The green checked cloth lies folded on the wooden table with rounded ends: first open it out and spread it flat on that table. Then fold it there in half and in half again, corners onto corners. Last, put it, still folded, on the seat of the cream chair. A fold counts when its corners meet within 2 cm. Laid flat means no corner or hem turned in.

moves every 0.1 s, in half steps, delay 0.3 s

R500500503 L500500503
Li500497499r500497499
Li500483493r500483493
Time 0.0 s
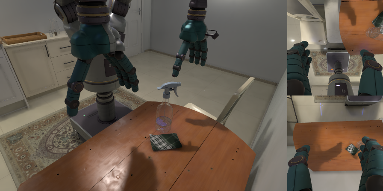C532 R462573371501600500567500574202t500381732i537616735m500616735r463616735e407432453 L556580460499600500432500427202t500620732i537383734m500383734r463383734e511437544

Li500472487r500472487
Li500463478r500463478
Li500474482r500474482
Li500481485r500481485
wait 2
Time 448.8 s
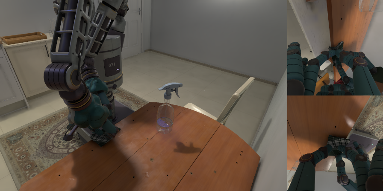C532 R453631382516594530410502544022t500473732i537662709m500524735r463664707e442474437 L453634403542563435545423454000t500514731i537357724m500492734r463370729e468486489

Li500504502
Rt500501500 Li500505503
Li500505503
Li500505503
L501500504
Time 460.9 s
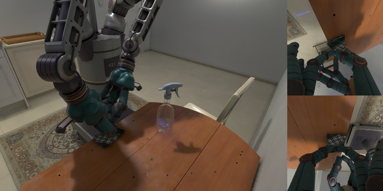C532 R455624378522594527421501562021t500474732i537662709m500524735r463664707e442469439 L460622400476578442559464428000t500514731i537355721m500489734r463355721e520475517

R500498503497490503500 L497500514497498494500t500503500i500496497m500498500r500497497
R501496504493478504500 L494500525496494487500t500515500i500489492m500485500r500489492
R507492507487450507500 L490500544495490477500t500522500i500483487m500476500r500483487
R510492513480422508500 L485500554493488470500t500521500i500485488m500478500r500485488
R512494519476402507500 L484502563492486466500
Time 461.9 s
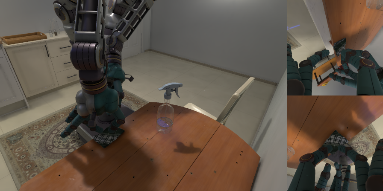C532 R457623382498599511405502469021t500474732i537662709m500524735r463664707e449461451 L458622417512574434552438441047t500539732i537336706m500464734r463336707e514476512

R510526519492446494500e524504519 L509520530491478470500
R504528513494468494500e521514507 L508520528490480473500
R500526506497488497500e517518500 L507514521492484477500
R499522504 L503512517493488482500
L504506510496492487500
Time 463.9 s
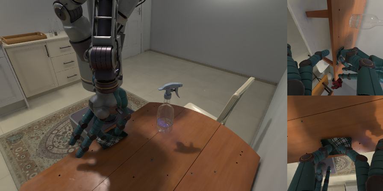C532 R464631382501600501416502445022t500474732i537662709m500524734r463664707e458463457 L462627425546557432539418459045t500538732i537336706m500465734r463336706e488491493

R509502497500560500500
R506502500497564500500
R501502504497564500500m500499500
R500502508497564500500
R496502510500562500500
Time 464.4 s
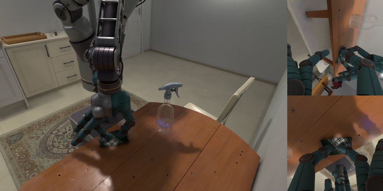C532 R466631380501600501400501494022t500474732i537662709m500524735r463664707e465468461 L462627425546557432539418459045t500538732i537336706m500465734r463336706e488491493

R494502511499558501500
R490502513499554501500
R490502515497548500500
R487502515500542500500m500501500
R486502517500534500500
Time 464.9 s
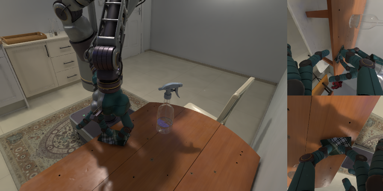C532 R465631382501600500411501545021t500473732i537662709m500523735r463664707e470471466 L462627425546557432539418459045t500538732i537336706m500465734r463336706e488491493

R486502517500526500500m500502500
R487500518499518501500e501494507
R487500515501512501500
R491500511501506501500
hold
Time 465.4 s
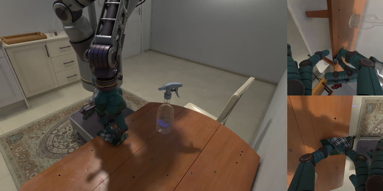C532 R462631385501600499428502569022t500473732i537662709m500523734r463664707e471470468 L462627425546557432539418459045t500538732i537336706m500465734r463336706e488491493

hold
hold
R497502506m500500501 Lt500502500m500498500
R494502508m500499500 Lt500505500m500495500
Lm500495500
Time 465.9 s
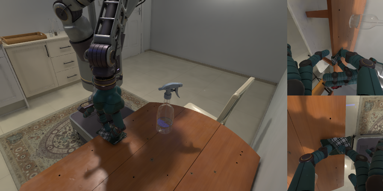C532 R461631387501600499429501571023t500473732i537662709m500524734r463664707e471469468 L462627425546557432539418459045t500538732i537336706m500465734r463336706e488491493

R499500504
R500494503m500501500
R499486501
R496472496504496496500 L497500497
R489464486509492492500 L492502489
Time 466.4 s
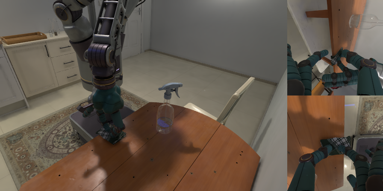C532 R460631387501600499429501571022t500473732i537662709m500523734r463664707e471468469 L462627425546557432539418459055t500543732i537336706m500460734r463336706e488491493

R475462466516484485500 L479512473
R465468450524478479500 L468524461
R450476431530474476500e424556379 L455532448
R446484424534472475500e438604376 L450532437
R449494427531474478500e439624380 L456528437
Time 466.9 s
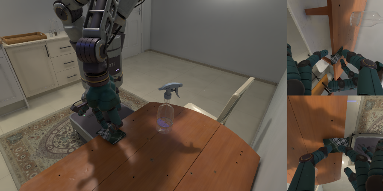C532 R456622380510599512421501562022t500473732i537662709m500524734r463664707e460465458 L458630419547557432539418459055t500543732i537336706m500460734r463336706e484493491

R454502433529478481500e418616384 L464522440
R460508444524482482500e407602398 L472516446500502503500
R461510451520488483500e405592414 L485512447
R471508467514492486500 L499508456
R480506480507496490500 L513504468
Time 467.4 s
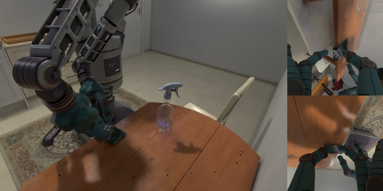C532 R444620364518590540410499544022t500473732i537662709m500524734r463664707e444491431 L448636403547557433540418459055t500543732i537336706m500459734r463336706e473502486

R490504493503498494500 L519500479
L517496489e518498504
R500502503499500499500 L510496493e514502503
hold
hold
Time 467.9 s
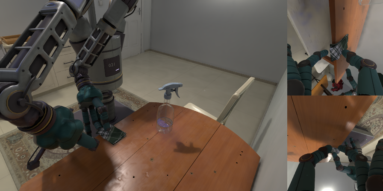C532 R440621360521586546409500541022t500473732i537662709m500524734r463664707e432502422 L451637396547557432540418458055t500543732i537336706m500459734r463336706e474504486

hold
R500498503 L500500503
hold
hold
R501500504
hold
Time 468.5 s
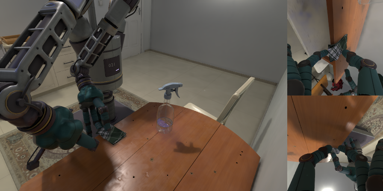C532 R440621360521587545409501541022t500473732i537662709m500524734r463664707e432501422 L451637395546557432540418458055t500543732i537336706m500459734r463336706e475504486

hold
R500498503
hold
hold
R493494498497500500500 L503500500
R485488493496502501500 L506500497
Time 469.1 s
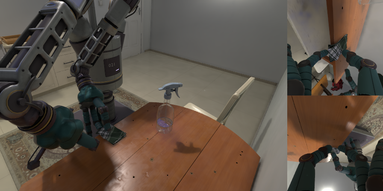C532 R441621360521587545409501541022t500473732i537662709m500524734r463664707e433501422 L451637395546557432540418458055t500543732i537336706m500459734r463336706e475504486

R473476484493504504500 L507498496t500499500i500501501m500502500
R465470478489504506500 L504496496t500495499i500506505m500508498r500505505
R457462473487506507500 L503492500t500501500i500499500m500500501r500500501
R451460472487506507500 L497490506t500496499i500501501m500505499r500502502
R447456468486506508500 L493490510t500498501i500497497m500501501r500498498
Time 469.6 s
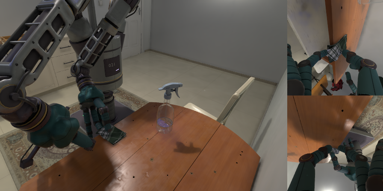C532 R436617356520589541410501543022t500473732i537662709m500524734r463664707e432497423 L452637394546557432540418458052t500542732i537337708m500462734r463336707e475503486

R447456468486506508500 L490492510t500496500m500504500
R448454467484506510500 L493490510t500497501m500504501
R448456470484506510500 L494490508t500496500m500504500
R452458471486506508500 L496490507t500496500m500505500
R455464474487506507500 L497492506t500495500m500504500
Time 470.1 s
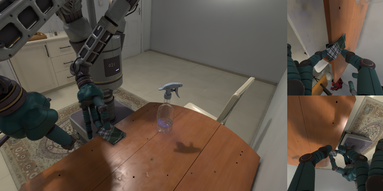C532 R423607348517594529412501548022t500473732i537662709m500524734r463664707e430487425 L451634395546557432540418458043t500538732i537336706m500466734r463338709e475501487

R462470478490504507500 L497494503t500495500m500505500
R469474483490502507500 L500496503t500496500
R480482488494502506500 L500496503t500495500m500505500
L500498503t500496500m500504500
L499502504t500496500m500505500
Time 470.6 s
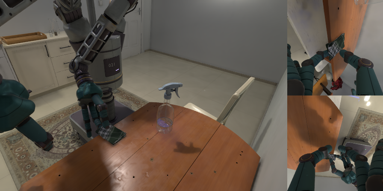C532 R412599340513597519414502551022t500473732i537662709m500524734r463664707e429479427 L450632396546557432540418458030t500532732i537336706m500473735r463338709e475500487

L497504506t500496500m500504500
L497504506t500496500m500505500
L497504506t500496500m500505500
L499506504t500496500m500505500
L499506504t500496500m500505500
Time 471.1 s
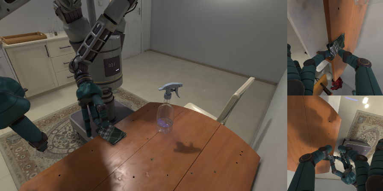C532 R411598339512598518414501552022t500473732i537662709m500524734r463664707e429479427 L449633397546557432540418458017t500525732i537336706m500480735r463338709e474500487

L499506504t500496500m500505500
L497504506t500496500m500505500
Lt500496500m500505500
Lt500496501m500500499
Lt500496500
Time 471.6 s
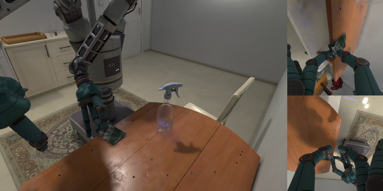C532 R411598339512598518414501552022t500473732i537662709m500524734r463664707e429479427 L449634397546557432540418458005t500520732i537336706m500487735r463338709e474501486

Lt500495500m500499500
Lt500494500
hold
Lt500494499m500501499
Lt500497498m500504498
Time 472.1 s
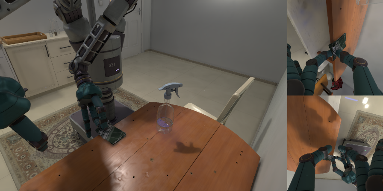C532 R411598339512598518414501552022t500473732i537662709m500524734r463664707e429479427 L449634397546557432540418458001t500515732i537336706m500485735r463338709e474501486

Lt500493497i500504504m500512496r500501500
Lt500489495i500508507m500519493r500505504
Lt500486494i500510508m500522491r500509508
R499500504 Li500510508r500508506
Li500510508r500507505
Li500510507r500507505
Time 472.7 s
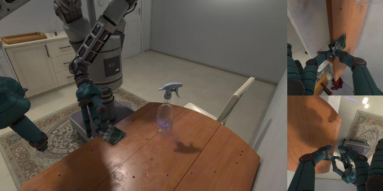C532 R411598339512598518414501552022t500473732i537662709m500524734r463664707e429479427 L449634397546557432540418458000t500514733i537343712m500485735r463347717e474501486

Li500511507r500508505
Li500511507
Li500511506r500505503
Li500511506r500506503
L500494503501500501500i500511505r500506503e511496503
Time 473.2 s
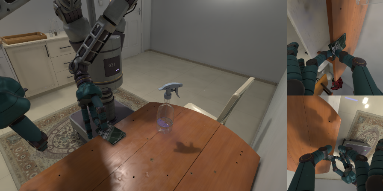C532 R411598340512598518414501552022t500473732i537662709m500524734r463664707e429479427 L449634397546557432540418458000t500514733i537357723m500485735r463358724e474501486

L497484503506500506500i500510505r500506503e521486507
L499468504510500513500r500506503
L497456506514500517500r500506503
L498442510519500523500r500505502
L497436511524500527500r500504501
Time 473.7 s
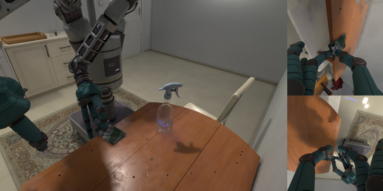C532 R411598339512598518414501552022t500473732i537662709m500524734r463664707e429479427 L448632398545560433542420457000t500514733i537374731m500485735r463367729e477497488

L498430513526500530500r500503501e577430551
L497430514526500530500r500503501e576442552
L497432514525500531500e569452550
L498436518525498531500e566466548
L501442521525498531500
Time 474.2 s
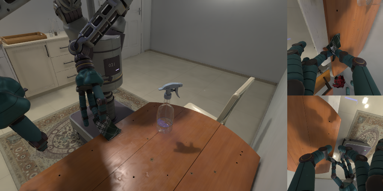C532 R411598340512598518414501552022t500473732i537662709m500524734r463664707e429479427 L447618401530579446556440443000t500513733i537376732m500485735r463374731e494480498

L503450523524500527500
L504462524521500524500
L505472523517500520500
R497500503 L504486516510500513500
L503496509
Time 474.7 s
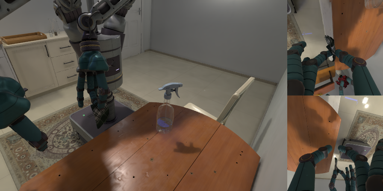C532 R411598340512598518414501552022t500473732i537662709m500524734r463664707e429479427 L446604406509593465568468434000t500513732i537376732m500485735r463376732e508474509

hold
hold
hold
hold
hold
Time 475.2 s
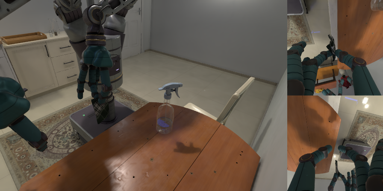C532 R411598340512598518414501552022t500473732i537662709m500524734r463664707e429479427 L446601409502596471570478432000t500513732i537376732m500485735r463376732e512475511

hold
hold
hold
hold
hold
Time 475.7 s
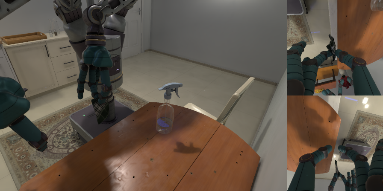C532 R411598340512598518414501552022t500473732i537662709m500524734r463664707e429479427 L446602409502596471570478432000t500513732i537376732m500485735r463376732e512475511

hold
hold
hold
hold
hold
